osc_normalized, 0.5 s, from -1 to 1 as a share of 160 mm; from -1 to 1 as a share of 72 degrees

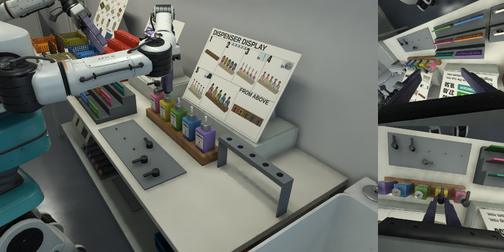R 574 -154 990, 0 0 -100, 31 95 0, 23. L 540 174 1090, 21 -60 -77, 41 77 -48, 128. Base. Camera -178 -895 1445, 66 55 -51, 64 -77 0

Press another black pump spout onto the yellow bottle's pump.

[-0.003, 0.002, -0.044, 0.000, 0.000, 0.000, 1.00, 0.000, 0.000, 0.000, 0.000, 0.000, 0.000, -1.00, 0.000, 0.000, 0.000]
